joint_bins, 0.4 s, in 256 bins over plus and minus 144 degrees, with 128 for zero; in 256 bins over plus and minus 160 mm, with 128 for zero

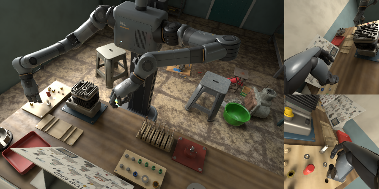R joints 16 44 -4 86 72 -74 -48, 579 -375 32, 0 0 -100, 64 77 0, 9, tips 17 29 108, 25 64 109, 6 44 74, -13 40 66. L joints 76 90 -76 138 72 -47 40, 505 144 243, 0 0 -100, -83 57 0, 47, tips 17 -15 124, 26 -78 125, 6 -78 125, -13 -40 66. Torso joints 686. Base. Camera 946 400 832, -65 -24 -72, -43 90 9

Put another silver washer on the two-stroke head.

127 127 127 126 128 130 126 24 128 128 128 128 128 128 128 128 128 128 128 128 128 128 128 128 128 128 128 126 128 128 128 128 128 128 128 128 128 128 128 128 128 128 128 128
